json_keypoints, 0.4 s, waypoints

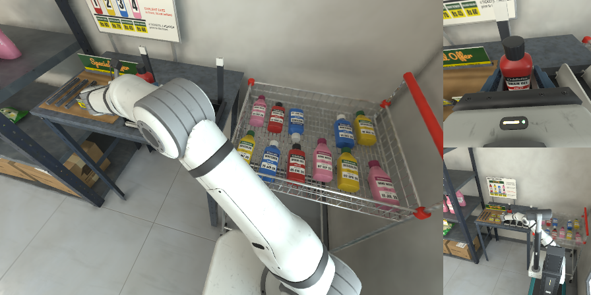R 532 610 975, 93 -1 -37, -1 -100 0, 72. Base. Camera -4 170 1413, 59 16 -79, 27 -96 0
{"arm": {"points": [421.2, 610.8, 1019.7, 532.8, 655.6, 974.6, 532.1, 564.0, 974.9]}, "base": [0.0, 0.0, 0.000]}

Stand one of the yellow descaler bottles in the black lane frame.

{"arm": {"points": [373.0, 597.5, 1039.6, 484.6, 642.3, 994.6, 484.0, 550.8, 994.9]}, "base": [0.3, -0.1, 0.001]}
